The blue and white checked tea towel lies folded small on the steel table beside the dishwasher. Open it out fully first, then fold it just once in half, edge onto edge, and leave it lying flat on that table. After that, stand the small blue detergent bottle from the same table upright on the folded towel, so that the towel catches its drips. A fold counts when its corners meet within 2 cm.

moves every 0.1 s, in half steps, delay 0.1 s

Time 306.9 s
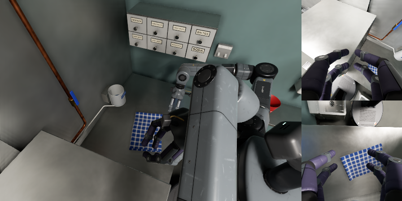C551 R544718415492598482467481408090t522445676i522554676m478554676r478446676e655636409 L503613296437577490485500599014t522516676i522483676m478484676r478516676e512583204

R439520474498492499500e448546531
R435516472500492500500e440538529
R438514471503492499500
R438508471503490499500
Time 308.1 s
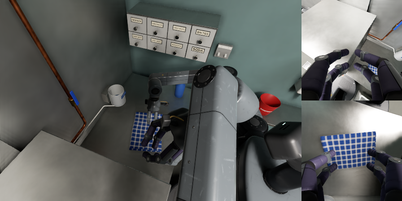C551 R506723397499600491486491401090t522445676i522554676m478554676r478446676e611652421 L503613296437577490485500599014t522516676i522483676m478484676r478516676e512584204

R467492485509494501500
R472492485507494500500
R477494488507496500500
R480494490506498499500
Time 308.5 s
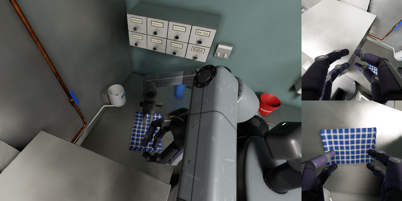C551 R500722394500600497490497401090t522445676i522554676m478554676r478446676e604651421 L503613296437577490485500599014t522516676i522483676m478484676r478516676e512584204

R485494493504498500500e478490498
R490496496504498500500
hold
hold
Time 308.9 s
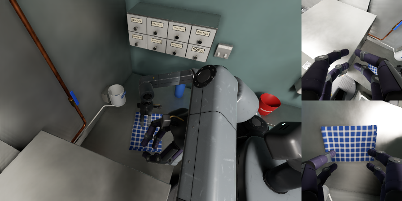C551 R497721393500600500491500400090t522445676i522554676m478554676r478446676e599650420 L503613296437577490485500599014t522516676i522483676m478484676r478516676e512584204

hold
R500504500 L500504500
R500516500e500516500 L500516500e501514498
R499530497e500532500 L500530500e503530499
R499542497e500542500 L500542500e501542498
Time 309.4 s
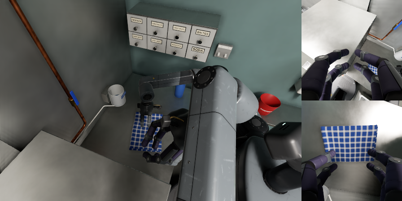C551 R497723393500600500491500400090t522445676i522554676m478554676r478446676e599653420 L503616296437577490485500599014t522516676i522483676m478484676r478516676e512587204

R500550500e500544500 L500550500e498546499
R499552502e500546500 L498552499e497546498
R500544500e500542500 L500546500e498542499
R501538498e502540501 L500540500e500540500
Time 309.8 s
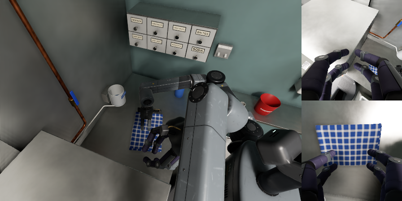C551 R497733393500600500491500400090t522445676i522554676m478554676r478446676e599661420 L503626296437577490485500599014t522516676i522483676m478484676r478516676e512595204

R500540500e502540501 L501540498e500542500
R500542500e500542500 L501542498e500542500
R500538500e500542500 L500538500e500540500
R500538500e500540500 L500538500e500540500
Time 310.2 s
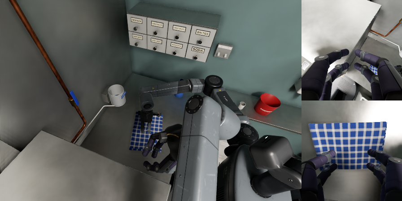C551 R497744393500600500491500400090t522445676i522554676m478554676r478446676e599673420 L503636296436577490485500599014t522516676i522483676m478484676r478516676e512606204

R500538500e500540500 L500538500e500540500
R501534498e500538500 L500536500e500540500
R500526500e500534500 L500526500e504536500
R500512500e500520500 L501512498
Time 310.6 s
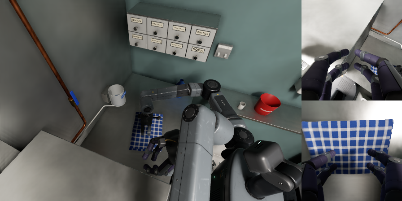C551 R497752393500600500491500400090t522445676i522554676m478554676r478446676e599681420 L503644296437577490485500599014t522516676i522483676m478484676r478516676e512615204

hold
hold
hold
hold
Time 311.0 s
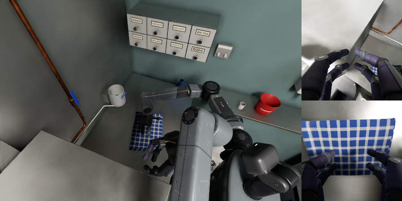C551 R497752393500600500491500400090t522445676i522554676m478554676r478446676e599681420 L503645296436577490485500599014t522516676i522483676m478484676r478516676e512616204

R500514500
R500526500
R500538500
R500546500
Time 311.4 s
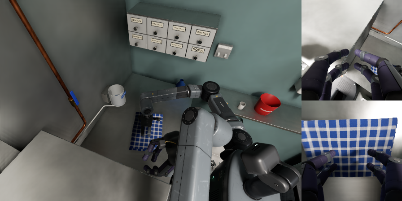C551 R497756393500600500491500400090t522445676i522554676m478554676r478446676e599683420 L503645296437577490485500599014t522516676i522483676m478484676r478516676e512616204

R501544498 L500500500
R500536500
R500522500
R500512500
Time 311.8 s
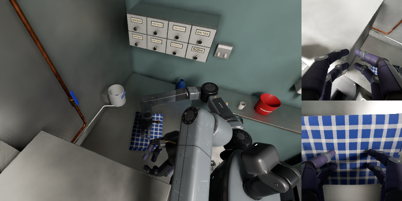C551 R497764393500600500491500400090t522445676i522554675m478554676r478445676e598685420 L503645296437577490485500599014t522516676i522483676m478484676r478516676e512615204

hold
R502512501
Rt500501500i500501501
Rm500501501
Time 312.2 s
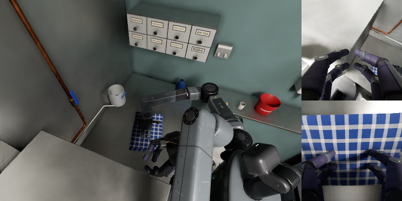C551 R497764393500600500491500400090t522445676i522554675m478554676r478445676e598685420 L503645296436577490485500599014t522516676i522483676m478484676r478516676e512615204

R502512501500498500500
R502512504500490500500r500501501
R504514505501480498500i500501501
R506514509501468498500m500501500
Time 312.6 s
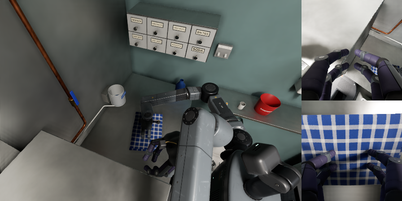C551 R497764393499600499494499400090t522446676i522555676m478554676r478445676e599685420 L503645296436577490485500599014t522516676i522483676m478484676r478516676e512616204

R508514514501454498500
R508514517501448498500
R508514517501446498500t500499500i500499501
R509514515502444501500r500499500
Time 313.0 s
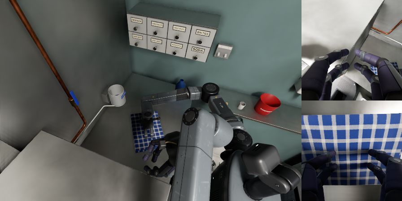C551 R498764395500600499525499403090t522447676i522556676m478555676r478446676e600685420 L503645296436577490485500599014t522516676i522483676m478484676r478516676e512616204

R509514515502444501500i500498501e509496501
R508514517501444498500t500498500e504496500
R508514517503444499500e509500501
R508514517502446501500e513502501
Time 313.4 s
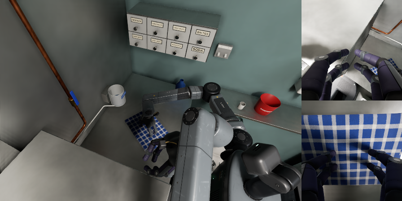C551 R499764398500600499562499421090t522446676i522556676m478555676r478446676e601684420 L503645296436577490485500599014t522516676i522483676m478484676r478516676e512615204

R508514517502446501500i500498500r500499500e509498501
R508514517502444501500
R509514515502444501500t500498500i500498500
R509514515502444501500r500499501
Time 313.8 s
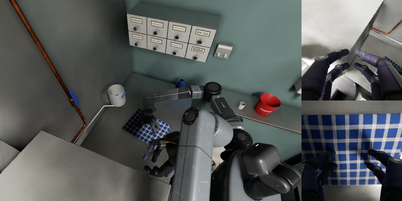C551 R500764401500600500588500453091t522445676i522555676m478554676r478446676e603684421 L503645296436577490485500599014t522516676i522483676m478484676r478516676e512615204

R509514515500444500500i500498501m500501500
R508514517500446500500
R509514515500446500500i500499501
R509514515500444500500m500502500
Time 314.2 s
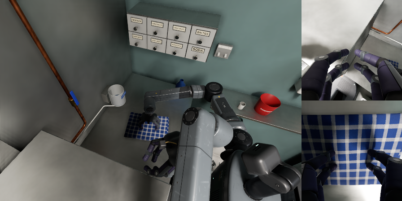C551 R502764404500600500600500497090t522444676i522554676m478554676r478444676e605684421 L503645296436577490485500599014t522516676i522483676m478484676r478516676e512615204

R509514515500444500500t500500501
R509514515500444500500t500501501i500500501r500501500
R508514517500444500500
R510514518500446500500t500501500i500501501m500503500
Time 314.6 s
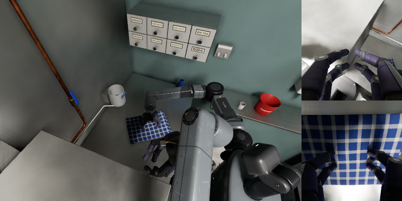C551 R503764407500600500594500533090t522444676i522553676m478554676r478444676e607684421 L503645296436577490485500599014t522516676i522483676m478484676r478516676e512615204

R515514518500446500500r500501500
R526514523500444500500
R540514530498444499500
R557514537498446499500r500501500
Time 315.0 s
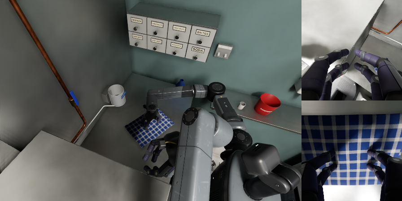C551 R506764410500600501573500568090t522445676i522553676m478555676r478445676e610684421 L503645295437577490485500599014t522516676i522483676m478484676r478516676e512615204

R568514542498446499500t500501499i500502500
R572514544498446499500i500503500
R568514542498450499500i500504500
R553514533498462499500r500502500
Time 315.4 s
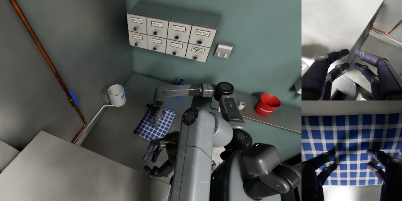C551 R518764419499600501540500592088t522445676i522553676m478555676r478445676e624683420 L503645296437577490485500599014t522516676i522483676m478484676r478516676e512615204

R536514522499474497500i500504501
R520514513499486497500m500501500
hold
hold
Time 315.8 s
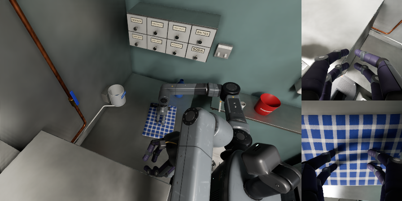C551 R526764423499600501519499598090t522446675i522554676m478556676r478446675e631682419 L503645295437577490485500599014t522516676i522483676m478484676r478516676e512615204

hold
R505502503t500509500i500492500m500492500r500509500
R507490504t500513500i500488500m500488500r500513500
R509474508499506502500t500512500m500488500r500512500
R513462513501512506500t500511500i500488500m500488500r500512500
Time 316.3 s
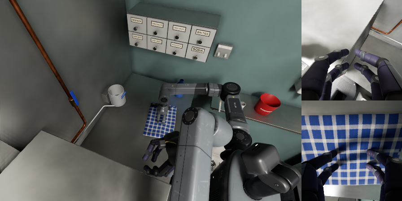C551 R527763424500600500520500598072t522456676i522546676m478547676r478454676e633682418 L503645296437577490485500599014t522516676i522483676m478484676r478516676e512615204

R522468521506522509500t500511500i500488500m500488500r500512500
R531482531509530512500t500510500i500488500m500488500r500512500
R535490535509534515500t500504500i500493499m500493499r500506499
R537492539510534514500t500513497i500480495m500480495r500520495e557500476 Le500500500
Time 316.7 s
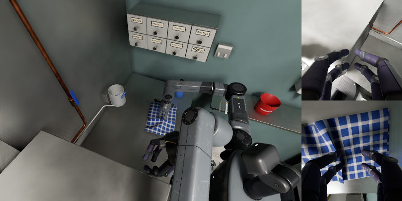C551 R532757430492599506538497592046t522469676i522533676m478534676r478468676e644680415 L503645296437577490485500599014t522516676i522483676m478484676r478516676e512615204

R537492539510534514500t500501500i500497499m500498500r500502500
R535492535509536515500t500509498i500487497m500488497r500513497
R537494535510536514500t500495502i500507503m500506503r500493503
R536492536510534514500i500506502m500505502r500494502
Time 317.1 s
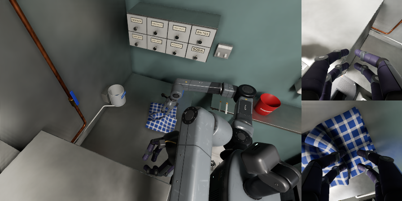C551 R540755439484597517562497578027t522476674i522521673m478523673r478478674e655679409 L503645296437577490485500599014t522516676i522483676m478484676r478516676e512615204

R535494535509534515500
R533494534510532514500
R524494526508524510500
R516496517505516508500e516506489
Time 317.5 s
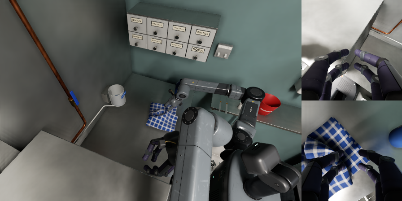C551 R547754447480594529580499560040t522470676i522529676m478529676r478470676e663679404 L503645296437577490485500599014t522516676i522483676m478484676r478516676e512615204

R506498509502508504500
hold
R500500500
hold
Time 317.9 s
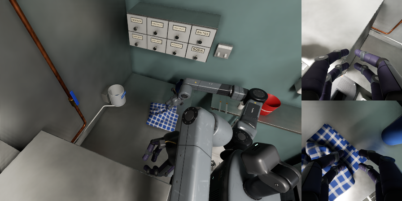C551 R548753449479593531583500556040t522470676i522529676m478529676r478470676e664679403 L503645296437577490485500599014t522516676i522483676m478484676r478516676e512615204

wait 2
R498506503500506500500
R498514508500512500500
R497522512501518498500
R495528516500522500500
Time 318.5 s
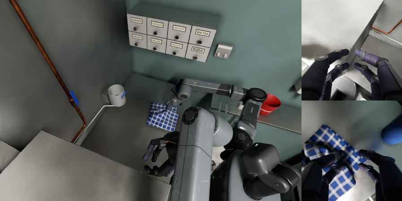C551 R548755450481593532586500550040t522470676i522529676m478529676r478470676e662679405 L503645296437577490485500599014t522516676i522483676m478484676r478516676e512615204

R494530513500516500500
R499526506500510500500
R501520503
R502512501
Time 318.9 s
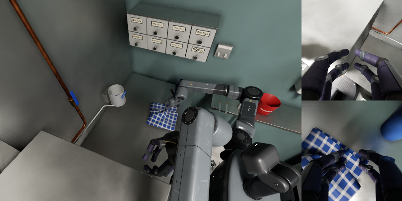C551 R547761453485593534591500541040t522470676i522529676m478529676r478470676e659679407 L503645296437577490485500599014t522516676i522483676m478484676r478516676e512615204

hold
R500508500
hold
Rm500501501
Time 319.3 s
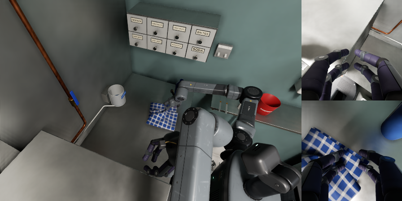C551 R547762453485593534591500540040t522470676i522529676m478529675r478470676e659679407 L503645296437577490485500599014t522516676i522483676m478484676r478516676e512615204

Rt500505500i500496500m500497501r500504500
Ri500495500m500496500r500505500
Rt500505500m500495500
Rt500505500i500495500m500495500r500505500
Rt500505500i500495500r500505500
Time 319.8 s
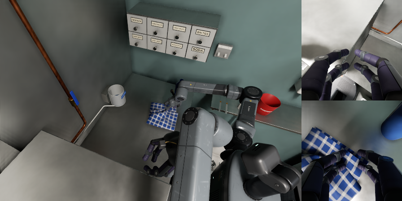C551 R547762453485593534591500540030t522476676i522525676m478526675r478474676e658679407 L503645296437577490485500599014t522516676i522483676m478484676r478516676e512615204

Rt500505500m500496501r500505500
Rt500505500i500495500m500496501r500505500
Rt500505500i500495500m500496500r500505500
Rt500505500i500495500m500495500r500505500
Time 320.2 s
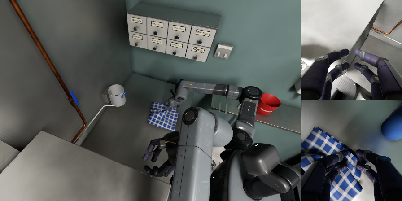C551 R547762453485593534591500540018t522483676i522519676m478522676r478478676e659679407 L503645296437577490485500599014t522516676i522483676m478484676r478516676e512615204

Rt500505500i500495500m500495500r500505500
Rt500505500i500495500r500506500
Rt500505500i500495500m500496500r500506500
Rt500505500i500495500m500496500r500506500
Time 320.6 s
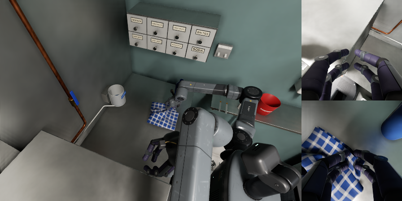C551 R547762453485593534591500540007t522488676i522514676m478518676r478481676e659679407 L503645296437577490485500599014t522516676i522483676m478484676r478516676e512615204

Rt500505500i500495500m500495500r500506499
Rt500505500i500495500r500507499
Rt500506500i500495500m500495500
Ri500493499m500495500r500506499
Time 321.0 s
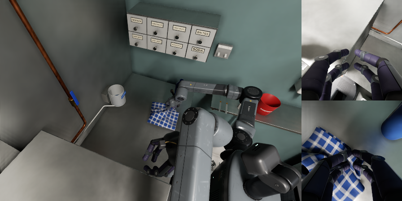C551 R547762453485593534592500540000t522493677i522510677m478514676r478487676e659679407 L503645296437577490485500599014t522516676i522483676m478484676r478516676e512615204

Ri500492499m500495500r500506500
Rm500501500r500506500
Rm500501500r500506499
Rt500506498i500493497m500498500r500503499
Rt500514493i500480490m500485494r500515493
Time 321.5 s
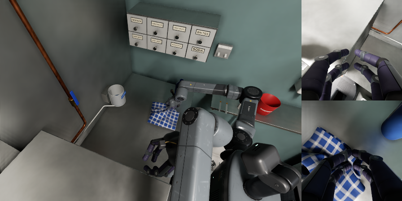C551 R547762453485593534591500540000t522494678i522509679m478513676r478491677e659679407 L503645296437577490485500599014t522516676i522483676m478484676r478516676e512615204

Rt500523487i500468482m500473487r500526485
Rt500528483i500461475m500466481r500534479
hold
R501504498
R499496497i500461476
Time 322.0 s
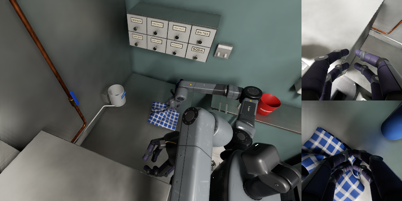C551 R547762453485593534592500540000t522496677i522508678m478510675r478492676e659679407 L503645296437577490485500599014t522516676i522483676m478484676r478516676e512615204

R495486497
R488472493
R481458488
R473454483498500499500
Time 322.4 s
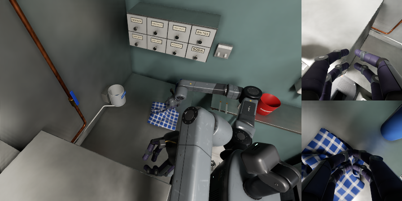C551 R546758452485593534591500540000t522496677i522508678m478510675r478492676e658679407 L503645296437577490485500599014t522516676i522483676m478484676r478516676e512615204

R464454478
R459458475497500498500
R458462477497500498500
R468472483
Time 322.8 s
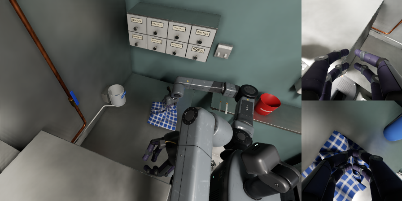C551 R537747446486594532591500540000t522496677i522508678m478510675r478492676e651679411 L503645296437577490485500599014t522516676i522483676m478484676r478516676e512615204

R481482488498500499500
R493492493
hold
hold
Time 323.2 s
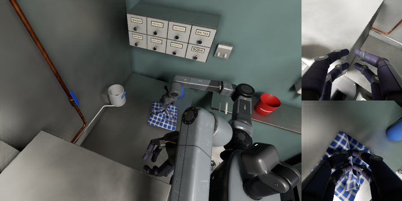C551 R534744444486594531591500540000t522496677i522508678m478510675r478492676e649679413 L503645296437577490485500599014t522516676i522483676m478484676r478516676e512615204

hold
hold
hold
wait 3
R487492490500498500500
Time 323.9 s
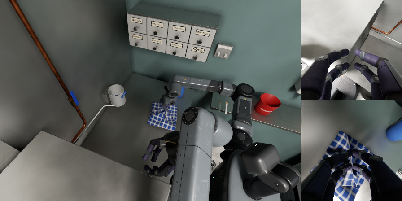C551 R534745444486594531591500540000t522496677i522508678m478510675r478492676e649679413 L503645296437577490485500599014t522516676i522483676m478484676r478516676e512615204

R470482479498494499500
R450472467495488497500
R433464456495484497500
R425458449495482497500
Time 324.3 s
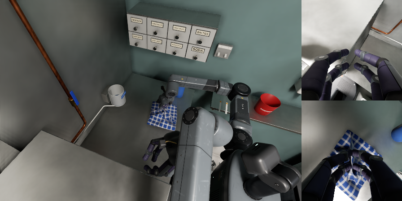C551 R526740439486595528589500546000t522496677i522508678m478510675r478492676e643679415 L503645296436577490485500599014t522516676i522483676m478484676r478516676e512615204

R426458445493480496500
R428464437493478496500
R434470429493476496500e431490514 Le499500502
R438474424493474496500
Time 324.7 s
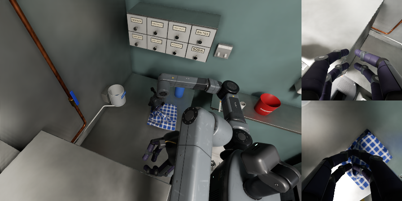C551 R510732425485597521580500560000t522496677i522508678m478510675r478492676e627679420 L503645296436577490485500599014t522516676i522483676m478484676r478516676e512615204

R440476423496472495500
R441480421494472494500
R442480419493472496500
R451488416495472497500
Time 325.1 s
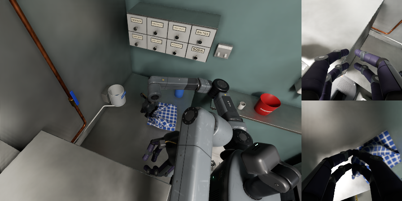C551 R495726405485598513563499577000t522496677i522508678m478510675r478492676e607677421 L503645296436577490485500599014t522516676i522483676m478484676r478516676e512615204

R461498410497470498500e442494495
R475508407498468499500e458494495
R484516403497466501500
R488520401497466501500
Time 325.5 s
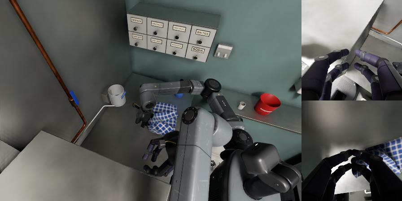C551 R489727386485599508545500589000t522496677i522508678m478510675r478492676e598676420 L503645296437577490485500599014t522516676i522483676m478484676r478516676e512615204

R488520401497466501500
R488520401497466501500
R491520400497468501500
R496522404499468502500e458504488
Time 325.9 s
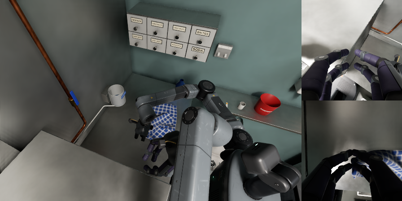C551 R487732361483599502518501598000t522496677i522508678m478510675r478492676e586678417 L503645296437577490485500599014t522516676i522483676m478484676r478516676e512615204

R506526407499468502500e466504491
R523534413499472502500m500468482e478508494 Le500502500
R537540417498474503500e489508495
R543540419498476503500e488512497
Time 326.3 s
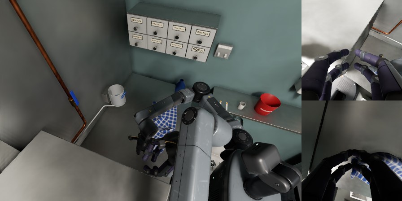C551 R491740341482598498495501600000t522496677i522508678m478510675r478492676e580679415 L503645296437577490485500599014t522516676i522483676m478484676r478516676e512616204

R545540420499476502500
R547544421499476502500
R547542421501476503500
R545540427501480503500
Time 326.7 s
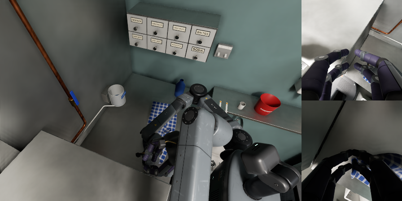C551 R500748326481598495479501598000t522496677i522508678m478510675r478492676e577682414 L503645296437577490485500599014t522516676i522483676m478484676r478516676e512616204

R542536436499482502500
R537532448499486502500
R532528456499490502500
R524522468499494502500
